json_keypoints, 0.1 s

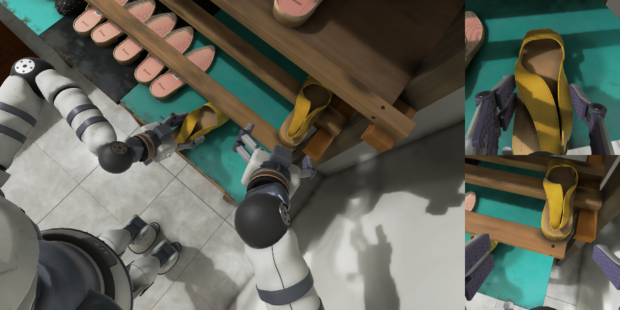R 495 -158 233, 68 19 -70, 27 -96 0, 120. L 445 58 49, 78 -12 -61, -16 -99 0, 69. Camera 296 -158 726, 24 11 -96, 64 -76 7
{"right": {"points": [413.2, -181.2, 317.6, 476.8, -90.7, 233.5, 514.0, -225.6, 232.9]}, "left": {"points": [351.0, 73.1, 122.5, 437.6, 14.5, 48.8, 451.4, 102.1, 48.7]}}

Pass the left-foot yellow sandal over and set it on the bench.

{"right": {"points": [416.6, -182.2, 315.8, 490.5, -100.8, 231.0, 511.1, -239.3, 231.5]}, "left": {"points": [353.0, 61.3, 113.5, 446.6, 19.3, 39.8, 448.6, 98.4, 39.8]}}
